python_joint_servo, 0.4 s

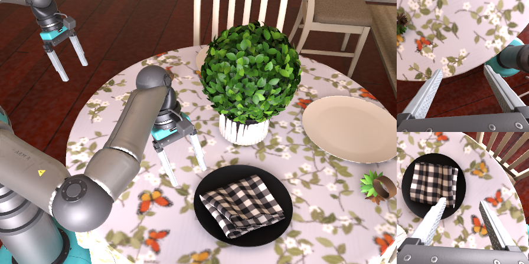R joints 79 74 -70 114 -109 108 132, 370 -384 184, 9 -35 -93, -98 11 -14, 64. L joints 93 66 -81 133 -83 84 6, 319 151 191, 12 -21 -97, -88 -47 0, 80. Torso joints 177. Camera 80 -823 821, 42 58 -69, 81 -59 0
right.servo_j([1.379, 1.284, -1.218, 1.987, -1.909, 1.892, 2.309])
right.gripper.move(0.064)
left.servo_j([1.621, 1.153, -1.413, 2.316, -1.445, 1.459, 0.097])
left.gripper.move(0.080)
torso.move(0.177)

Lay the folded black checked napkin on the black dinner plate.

finish()
